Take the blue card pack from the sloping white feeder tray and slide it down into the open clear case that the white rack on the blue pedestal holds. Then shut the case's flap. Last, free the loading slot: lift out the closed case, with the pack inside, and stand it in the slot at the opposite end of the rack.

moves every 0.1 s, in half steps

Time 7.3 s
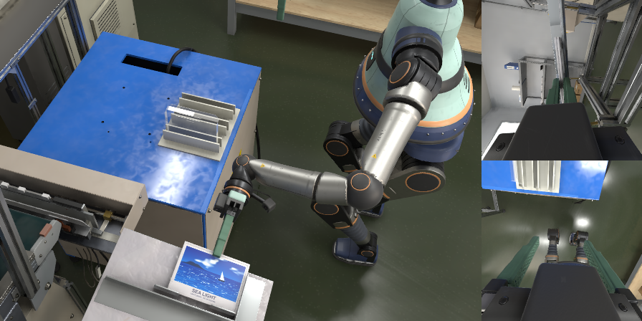C554 R537693516500600500527500596080e578663566 L499742363472507404481597513006e578718394

L505478510
L505474512
L505472512
L501472516502500498500
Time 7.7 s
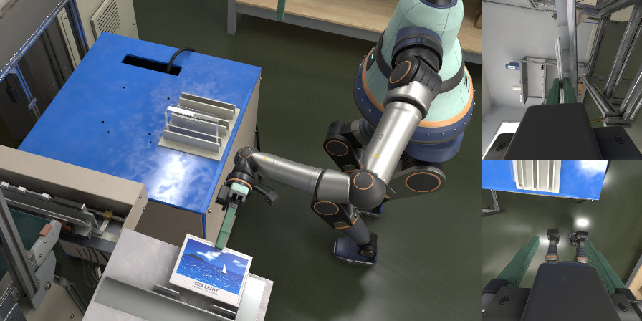C554 R537693516500600500527500596080e578663566 L501737365473507404481597513006e579716393

L498472520506502497500
L496470524512504495500
L493466531517504492500
L491466537521504492500
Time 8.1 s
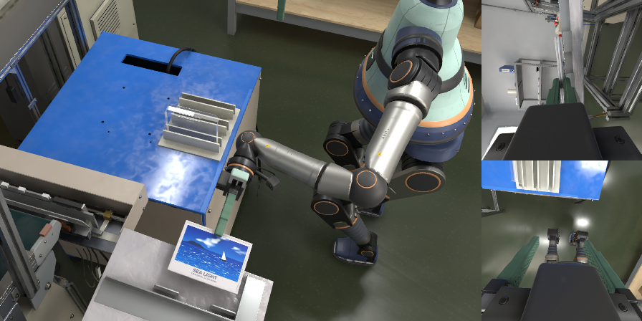C554 R537693516500600500527500596080e578663566 L500730371471517406485596522006e578713392

L490470543525506490500
L488472547527506489500
L487474551527506487500
L487482551527506487500
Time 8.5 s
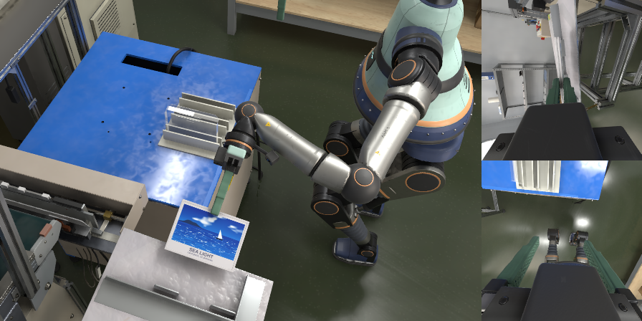C554 R537692516500600500527500596080e578663566 L498725379470534411493592538006e574713394

L489486551527506489500e468498519
L489494551523504492500e471476515
L487496553523504490500e471452511
L487498557523502490500e473438511
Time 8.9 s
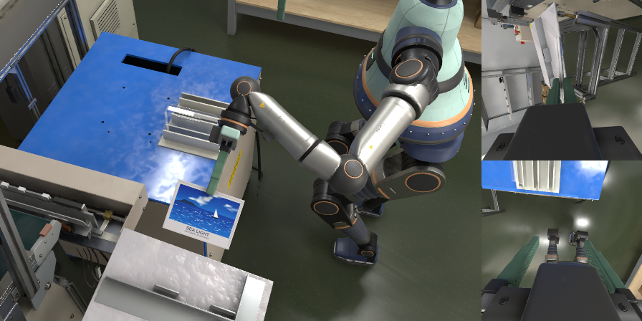C554 R537692516500600500527500596080e578663566 L495722392470555422503582557006e567708398

L490500563525502490500e473446515
L485500574527504489500e470452521
L483500578529504489500e466462527
Re500498502 L481496578529504489500e467468533
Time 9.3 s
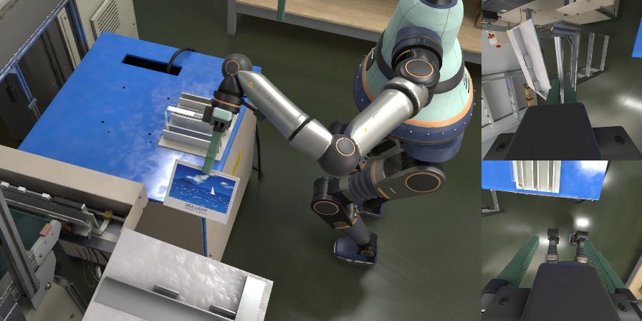C554 R537692516500600500527500596080e578663566 L492723407474572436511569572006e561698403

L483498578527504489500e469470535
L481500580527504489500e469472537
L481500580527504489500e469470539
L483502580525504490500e473468539
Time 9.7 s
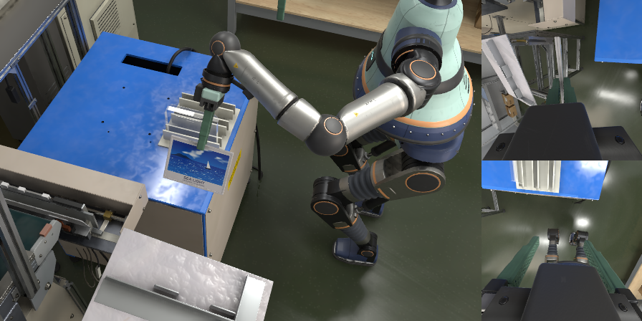C554 R537692516500600500527500596080e578663566 L488723424479586452518551584006e554691411

L483504578523502490500e476470540
L483502574521502492500
L484500570519502492500
L486502568519502492500
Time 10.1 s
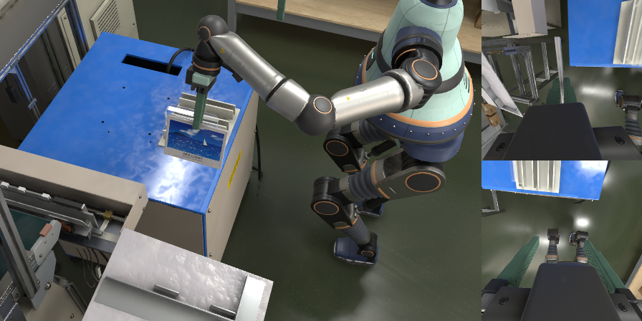C554 R537692516500600500527500596080e578663566 L484723440485593467522536591006e548687420

L486504568519502492500
L486510570517500492500e480494546
L487514574517500492500
L485514576517502492500
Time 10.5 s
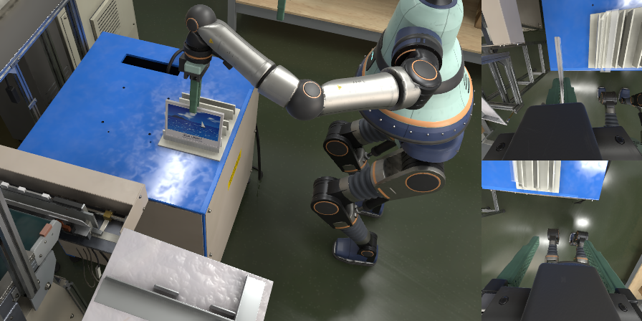C554 R537693516500600500527500596080e578663566 L481725456491598481525521595006e544687430

L485516574517502492500
L486518570518500494500
L486518564516500495500
L489518555514500495500
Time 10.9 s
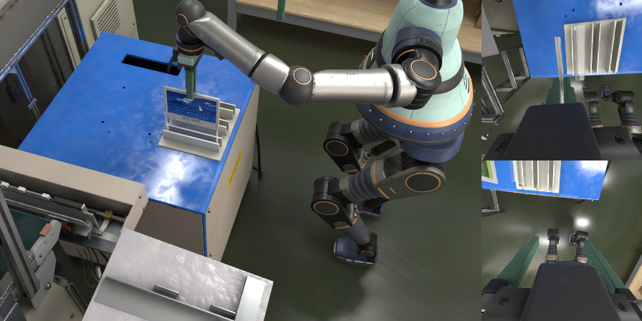C554 R537692516500600500527500596080e578663566 L478729471497600493526507596006e540688442

L492514547510500497500
L493510535508500497500
L496506522
L497504512504500500500
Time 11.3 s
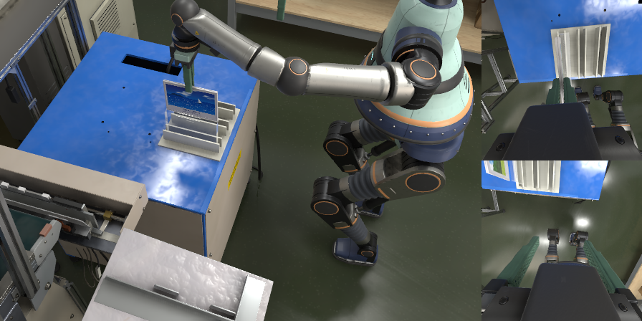C554 R537693516500600500527500596080e578663566 L477731478499600499526501597006e539689449

hold
L500500498
hold
hold
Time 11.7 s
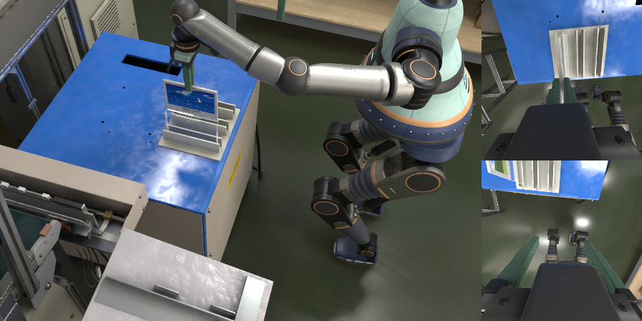C554 R537693516500600500527500596080e578663566 L477732479499600500526500597006e539689449

L500502500
L498506500
L496510500
L496512500500502500500
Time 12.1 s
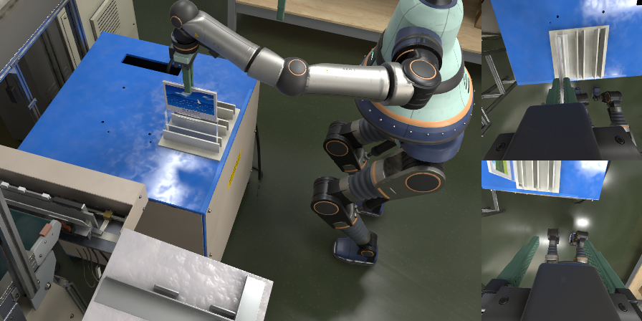C554 R537693516500600500527500596080e578663566 L476733479499600500526500596006e539689449

L498512502
L498510502
L498506502
L498504500
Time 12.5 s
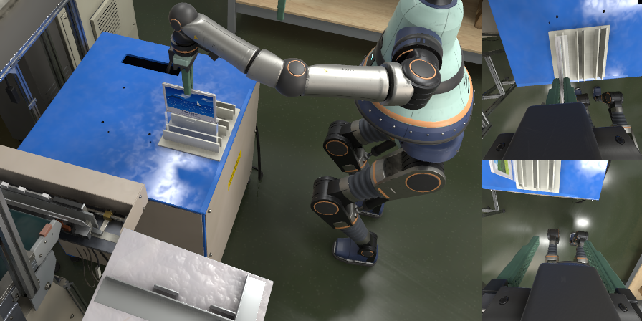C554 R537693516500600500527500596080e578663566 L476735480499600500527500596006e539691450

hold
hold
hold
L502500500
L502502500
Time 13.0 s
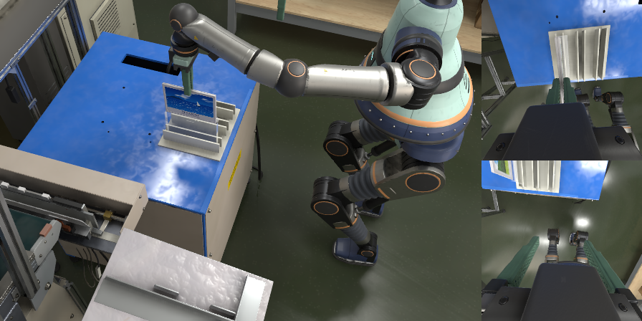C554 R537693516500600500527500596080e578663566 L476736480499600500527500596006e539691450

L500506500
L500506500
L500508500
L500508500
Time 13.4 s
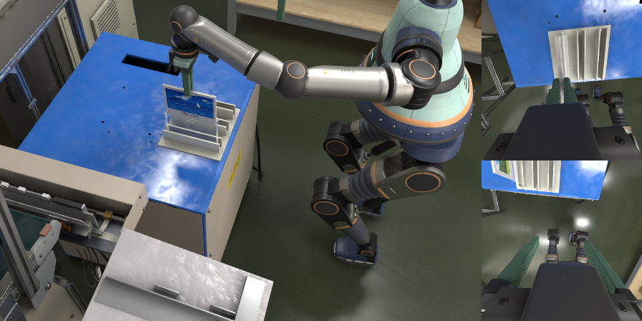C554 R537693516500600500527500596080e578663566 L476737480499600500527500596006e539692449

L500510498
L500510498
L500510500
L500510500
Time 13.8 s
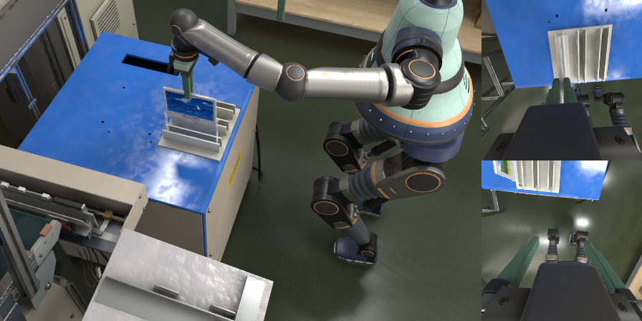C554 R537693516500600500527500596080e578663566 L476739479499600500527500596006e539693449

L500512500
L500512500
L500512500
L502512500
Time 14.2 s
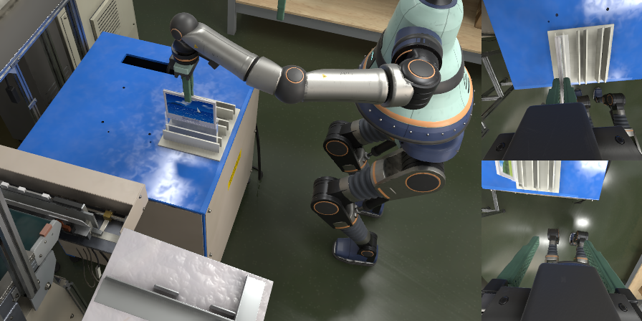C554 R537693516500600500527500596080e578663566 L476742479499600500527500596006e539694448

L502512500
L500510500
L500510502
L500510502
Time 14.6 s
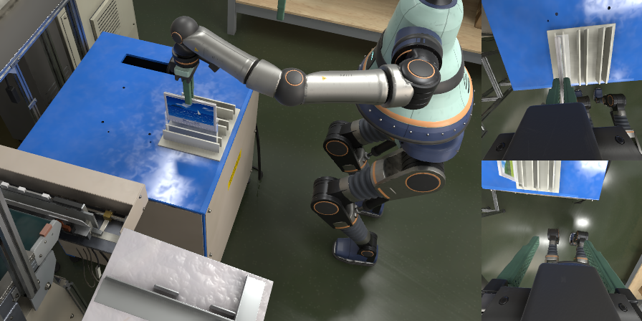C554 R537693516500600500527500596080e578663566 L476745480499600500527500596006e539696448

L500510502
L500512500
L500512500
L498510500
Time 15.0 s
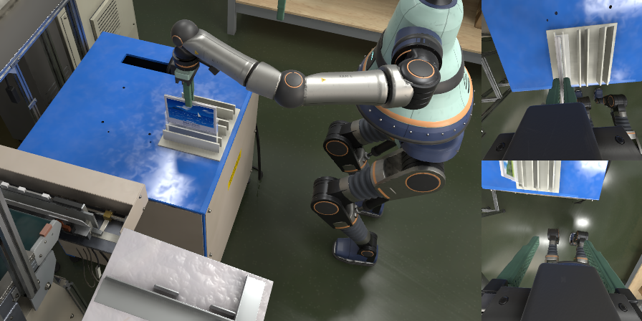C554 R537693516500600500527500596080e578663566 L476747480499600500527500596006e539697447

L498510500
L500512500
L500512500e500498496
L500512500
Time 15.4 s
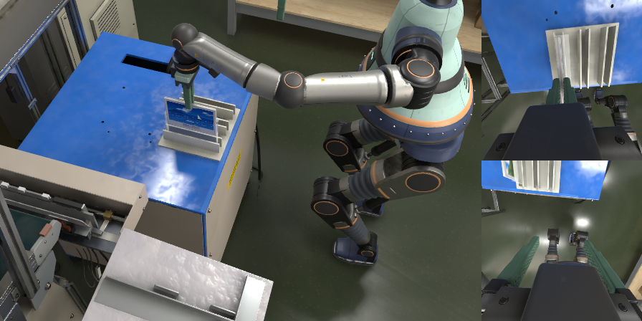C554 R537692516500600500527500596080e578663566 L476750480499600500527500596006e539698447

L500510498
L500510498
L500510500
L502510502
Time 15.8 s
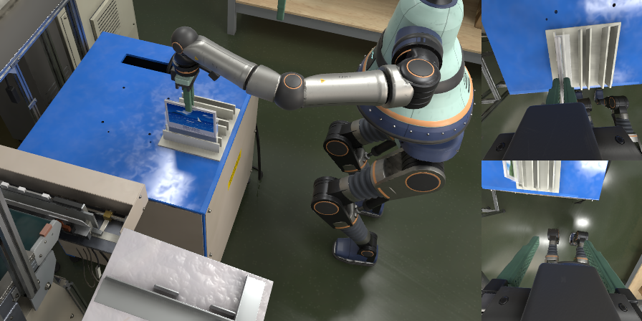C554 R537693516500600500527500596080e578663566 L476752480499600500527500596006e539698447

L502510500
L500510498
L500510500
L500512500
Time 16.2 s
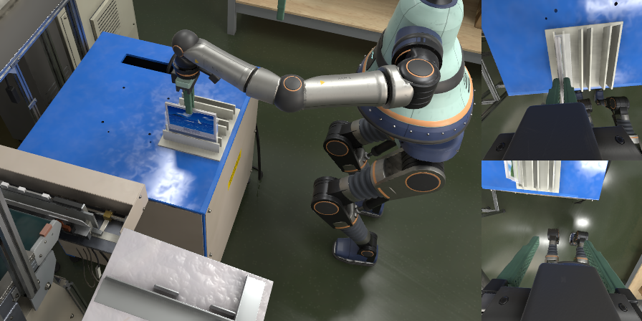C554 R537693516500600500527500596080e578663566 L476755479499600500527500596006e539700446

L500512500
L500512498
L500512500
L500512500
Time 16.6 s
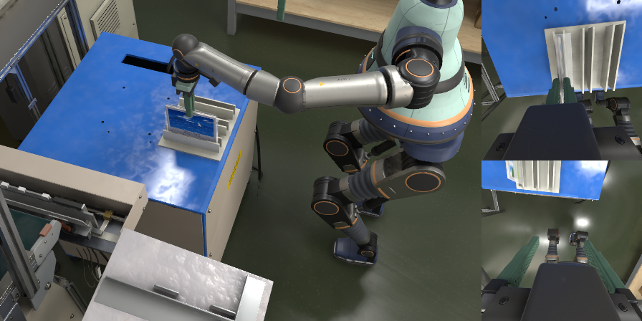C554 R537693516500600500527500596080e578663566 L476757479499600500527500596006e539701446

L500510500
L500510500
L500508498
L500506498
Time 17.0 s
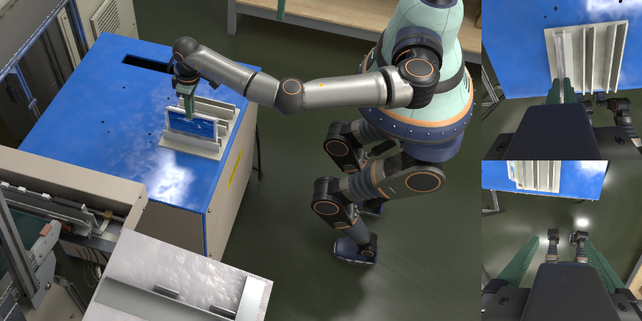C554 R537693516500600500527500596080e578663566 L476759479499600500527500596006e539702446

hold
hold
L500500500
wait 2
L500502502500500500514
L500504504500500500507
